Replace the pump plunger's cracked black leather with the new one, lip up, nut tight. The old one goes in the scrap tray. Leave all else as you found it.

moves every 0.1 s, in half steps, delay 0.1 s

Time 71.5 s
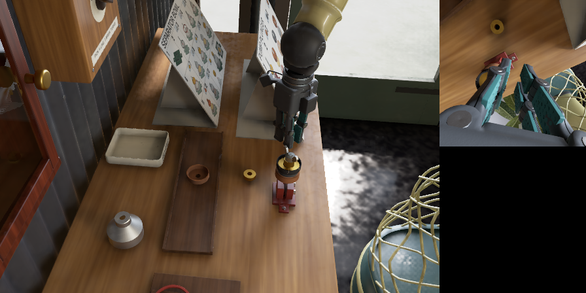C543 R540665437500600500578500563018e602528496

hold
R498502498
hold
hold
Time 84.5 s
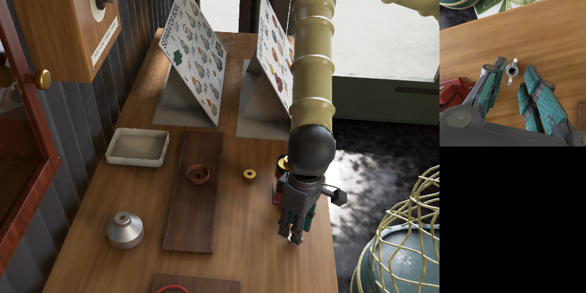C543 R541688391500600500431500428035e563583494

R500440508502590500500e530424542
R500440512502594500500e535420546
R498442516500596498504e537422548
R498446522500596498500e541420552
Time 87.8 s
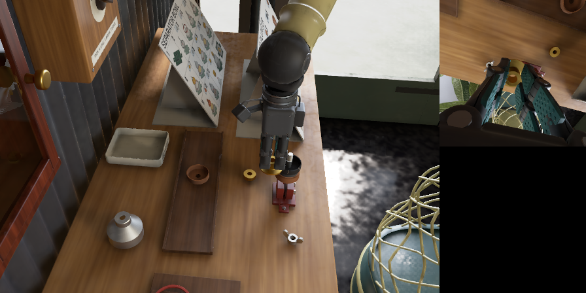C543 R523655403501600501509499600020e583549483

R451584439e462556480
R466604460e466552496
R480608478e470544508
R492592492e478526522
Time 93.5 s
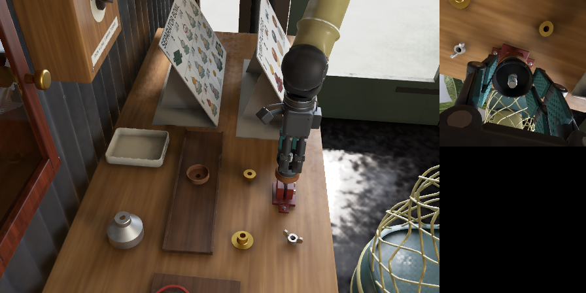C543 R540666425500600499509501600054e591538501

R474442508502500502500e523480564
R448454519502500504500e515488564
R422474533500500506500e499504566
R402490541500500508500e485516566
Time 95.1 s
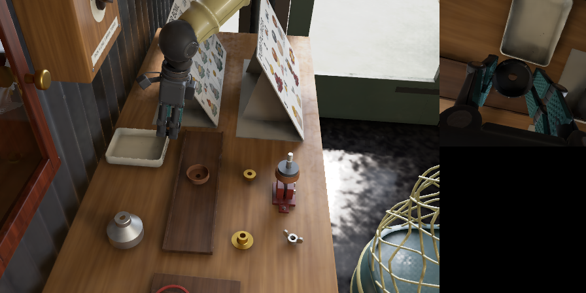C543 R464675457483599501510500600054e567571510

R438550525
R458540516502500506500
R480524506
R494508500
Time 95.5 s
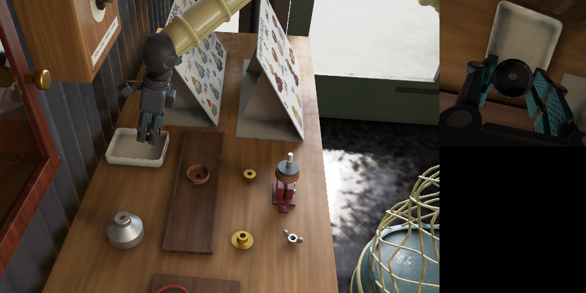C543 R455683462480598502510500600054e563580509

hold
hold
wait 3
R500500496
hold
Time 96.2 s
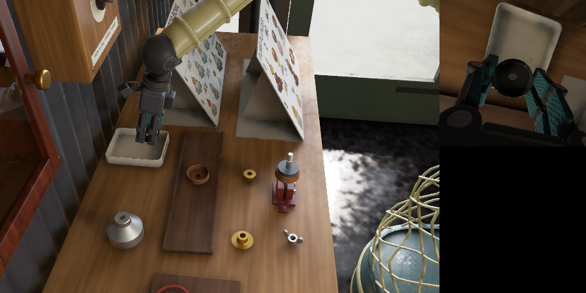C543 R455683462479598502510500600054e563580508

R500502498
hold
hold
R484508504500502500500
R468516510500504500500
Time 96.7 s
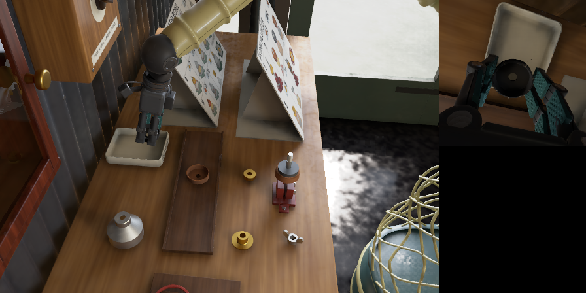C543 R454683462479598502510500600054e563581508

R460526512500504500500
R464532510
R480540504500502502500e490536532
R494546500
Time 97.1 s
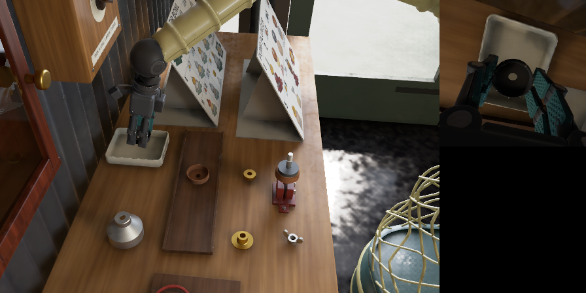C543 R447689464480598502512500599054e560591506

R500542500
R500530498500500500514
R500518498500500500513
hold
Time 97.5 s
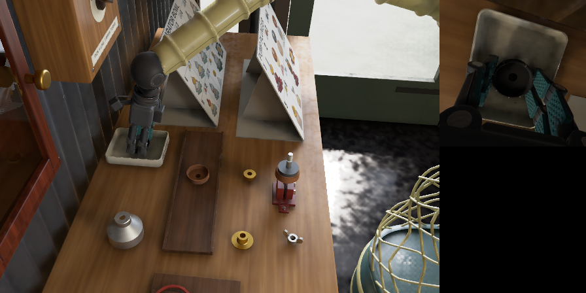C543 R447696464479598502513500599060e559594506

hold
hold
hold
hold
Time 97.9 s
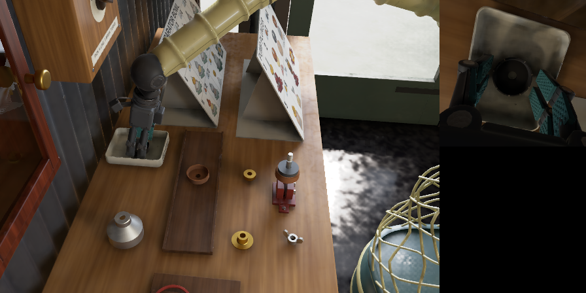C543 R447697464479598502513500599067e559594506

R500480498
R500460498500500498504
R506450496500496498500
R518456494500492496500
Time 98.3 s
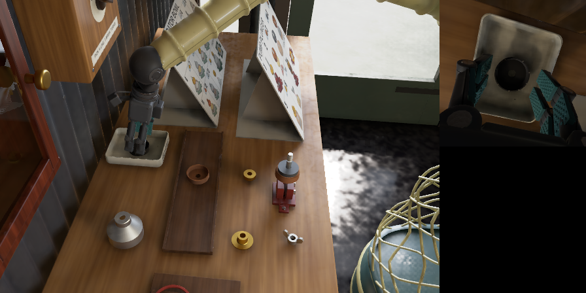C543 R447689464480598502512500599071e560590507

R542454488500486494500
R568450479500480490505e527440566
R586448471500476488500e531436570
R594456463500474486504e533440564
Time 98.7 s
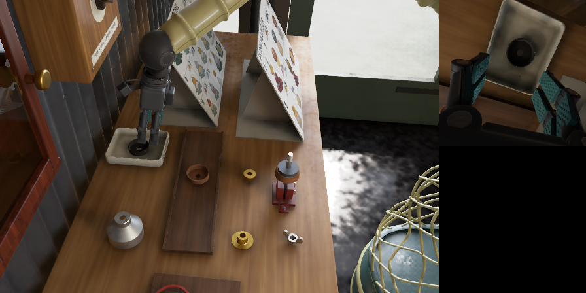C543 R460679461485599500498500600076e565578513

R595474445502472486500e525454548
R591494431502472486503
R577512421502474486500
R563524419502476486500
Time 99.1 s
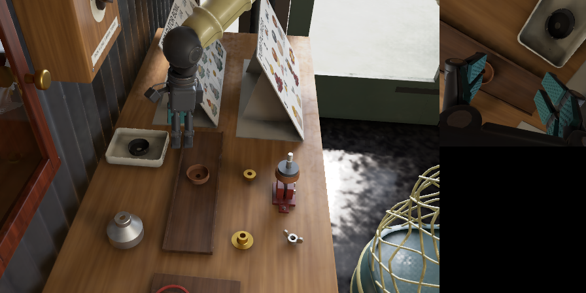C543 R479676447494600499478500598083e568570512

R547526433502482488500
R533520450502488492500e498510514
R516510476500494496500
R506506492500498498505
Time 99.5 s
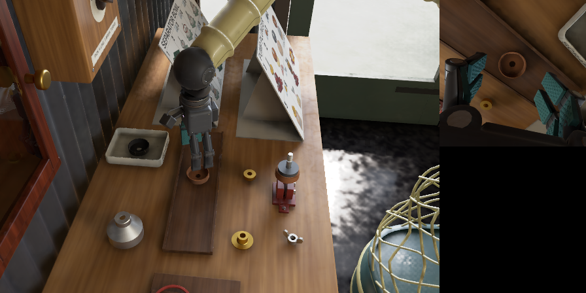C543 R487679437500600500469500595083e567573506

hold
hold
R498502498500500500497
R498502498
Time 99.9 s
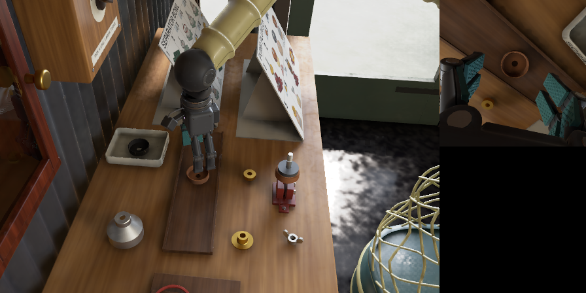C543 R487680437500600500468500595088e567573506

hold
hold
R498522500500498500496
R496544502500498500491
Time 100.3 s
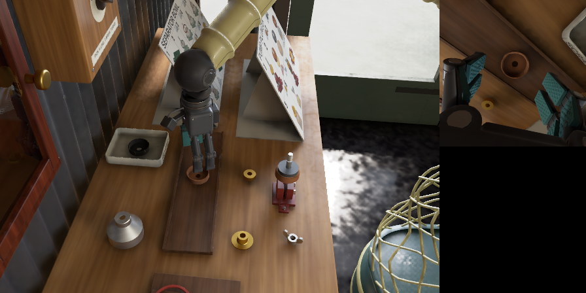C543 R487681437500600500468500595081e566574506

R496564504
R496568504
R500560502e490524536
R500542500e494516538
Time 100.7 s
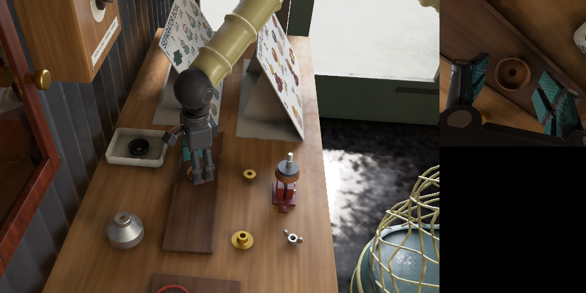C543 R487694438500600500467500595076e563580505

R500522498e500506536
hold
hold
R498502500500500500472
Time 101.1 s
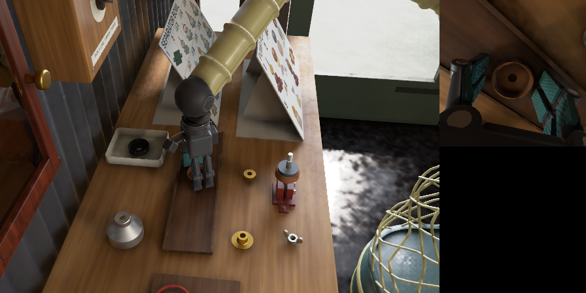C543 R487697438500600500468500595076e563582505

hold
R500502498
hold
hold
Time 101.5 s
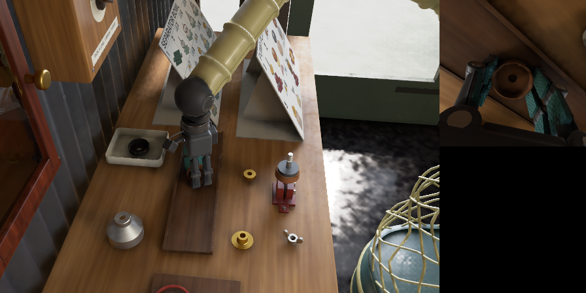C543 R487697438500600500468500595054e563582505

hold
R498502500500500500493
hold
hold
hold
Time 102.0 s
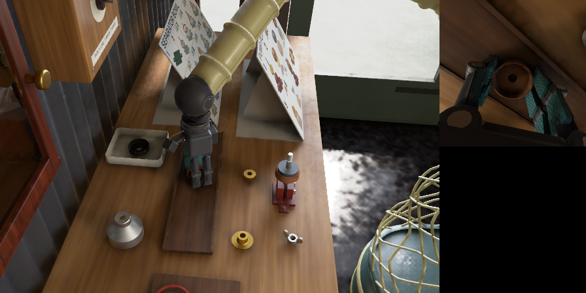C543 R486697438500600500468501595054e563582505

R500502498502500500504
hold
hold
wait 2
R500482498
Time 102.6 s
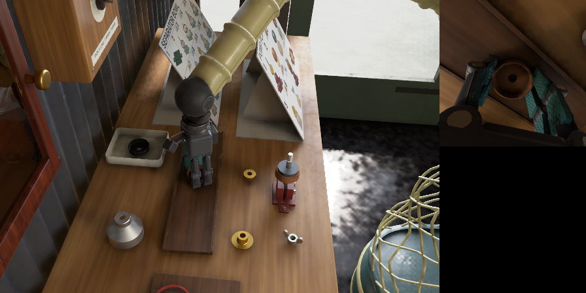C543 R487697438500600500468500595054e563582505

R502458498
R512436494
R524428492e525448552
R528434490
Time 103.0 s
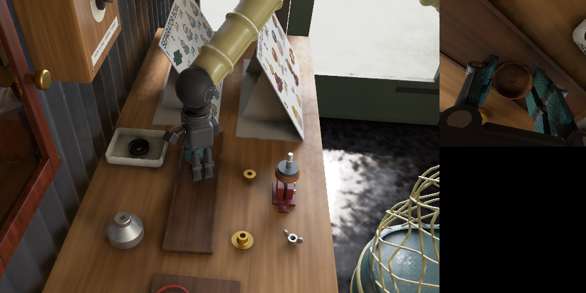C543 R488686437500600500468500595054e566573506

R524452492
R514478494
hold
hold
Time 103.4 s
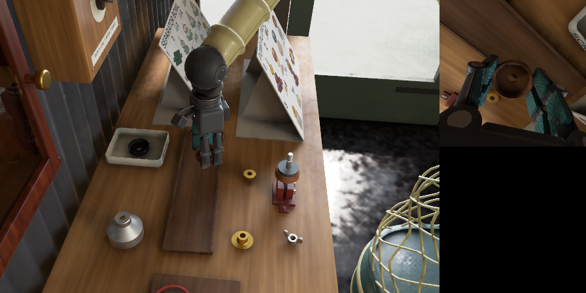C543 R493677436500600500468500595054e569568507

hold
hold
hold
R516492494500506500500
R536478490500510500500
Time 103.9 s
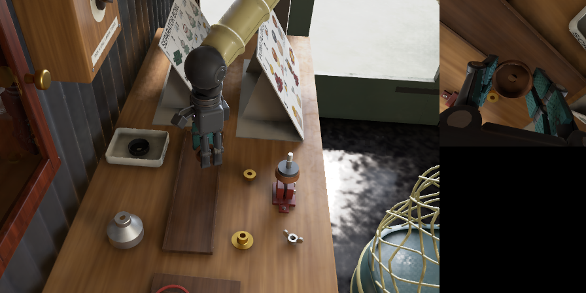C543 R493677436500600500468500595054e569567507

R560462485500514502500
R576452481500518500500e545432547
R586448479500522498500e551428547
R590446479500524498500e558424543
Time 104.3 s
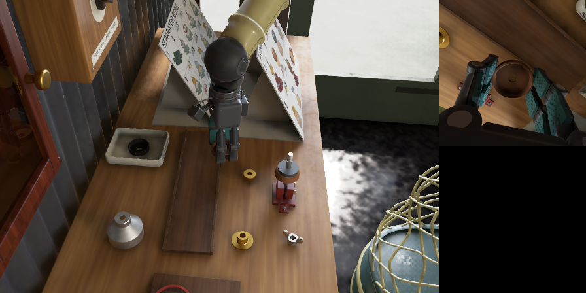C543 R507669433499600500480500598054e578554508

R596450477500524498500e562426539
R600458475500522498500e564430535
R598474477500522498500e560438529
R592490477500522498500e552446525
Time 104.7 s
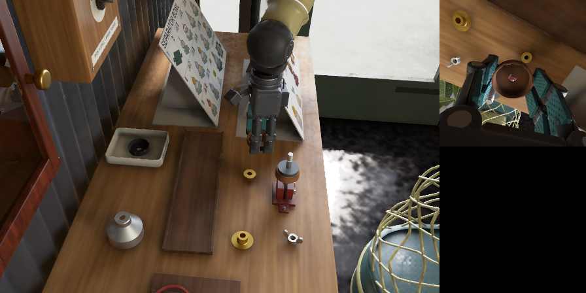C543 R528659429499600500497500600054e590539506

R572506479502518498500e538464522
R548516485502512498500e524480526
R524514492500506498500e512490536
R506506498e508492544
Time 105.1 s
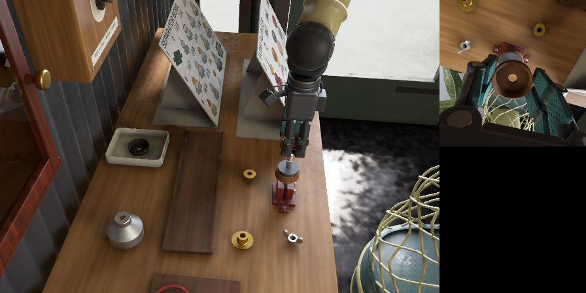C543 R542660425499600500509500600054e595534502

Re506494544
hold
hold
hold
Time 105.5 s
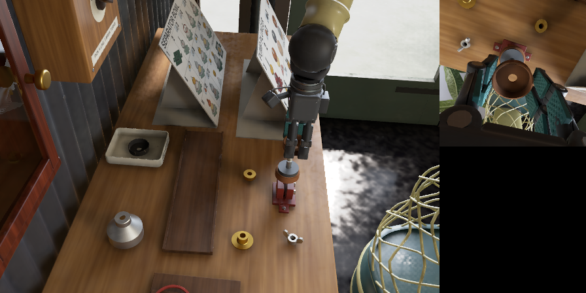C543 R542660425499600500509500600054e595534502

R492512496
R486522494
R488526494500500498500
R494522496
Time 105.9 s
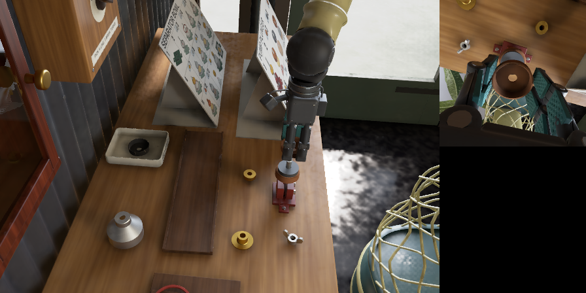C543 R540663425500600500509500600054e593536501

R498520498
R500520498
R498530498
R498540498
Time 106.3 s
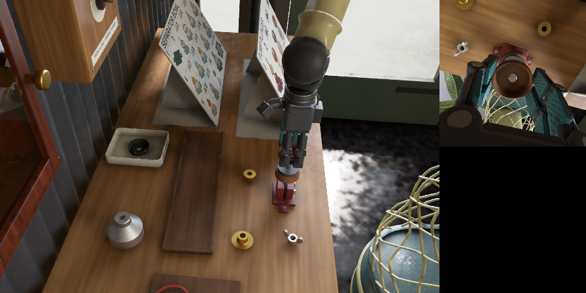C543 R540667425500600500509500600054e591538499

R500540498e492510532
R500532498500500500520e494506536
R500518500e500500538
Re504494540
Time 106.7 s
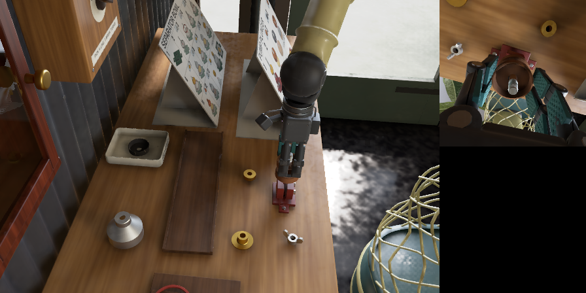C543 R540674425501600500509500600068e588541497

hold
hold
hold
R498482498
R498458498e521478556
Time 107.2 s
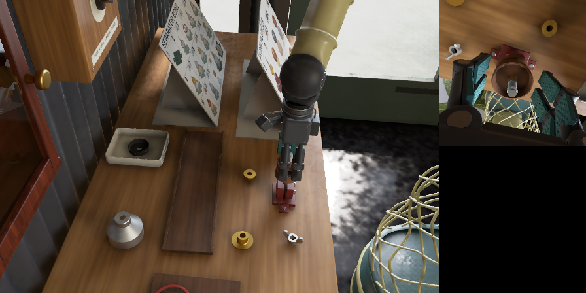C543 R540674425501600500509500600074e589540498

R498438496e527472562
R494434490e525474558
R478446472e514486540
R461464452e496504516
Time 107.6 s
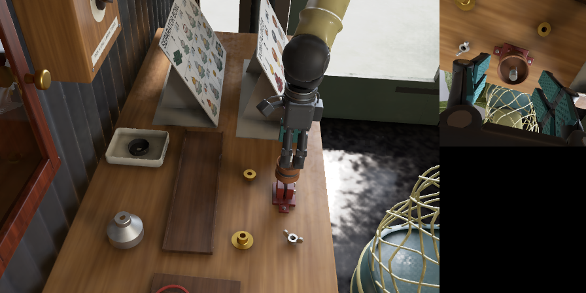C543 R539661423500600499509501600074e593536500

R443486431502500500500e478522494
R433498415e468534476
R429508409e464542470
R429516411e464548468
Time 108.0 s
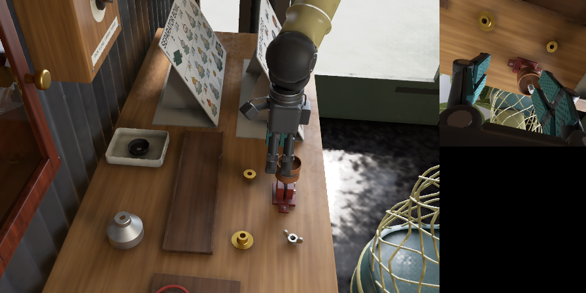C543 R527657408501600500509500600074e586545486

R437540423e464552472
R449566435e464554480
R464588456
R478596474
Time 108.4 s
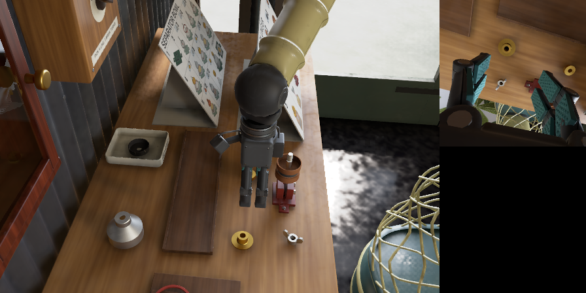C543 R515667393501600500509499600074e578560473

R488582488
R494560494
R498534498
R500514498
